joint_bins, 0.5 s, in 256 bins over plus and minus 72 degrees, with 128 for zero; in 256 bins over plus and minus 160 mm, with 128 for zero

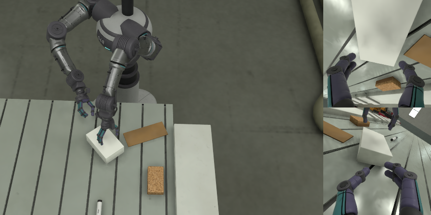R joints 90 -1 69 79 -20 9 -3, 381 197 61, 33 90 -29, 86 -16 48, 22, tips 0 -17 96, 8 16 96, -8 16 96. L joints 138 7 -22 83 0 -40 -24, 407 354 93, 20 24 -95, -98 9 -18, 67, tips 0 40 96, 8 -38 97, -8 -38 97. Torso joints 194. Camera 879 985 1447, -44 -36 -82, -70 71 7

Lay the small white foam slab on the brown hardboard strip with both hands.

119 118 130 112 124 125 126 69 128 128 128 128 128 128 128 128 128 132 170 139 110 132 116 102 125 128 119 128 128 137 128 128 137 128 128
